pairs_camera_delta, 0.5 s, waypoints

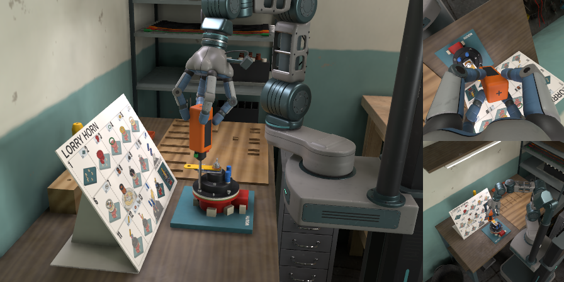R -23 -58 1012, -17 98 8, -97 -16 -18, 49, tips 0 -34 156, 35 0 157, 0 34 157, -35 0 157. Base. Camera 582, 2 -93 -36

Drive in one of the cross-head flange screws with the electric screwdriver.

position x=+0 y=+5 z=+2 rotation rx=+0.1 ry=+0.5 rz=-0.2 grip=-15 thumb thumb_x=+0 thumb_y=+28 thumb_z=-13 index index_x=-46 index_y=+1 index_z=-30 middle middle_x=-2 middle_y=-47 middle_z=-31 ring ring_x=+47 ring_y=+1 ring_z=-31 | base forward=+0 left=+0 turn_left=+0.1
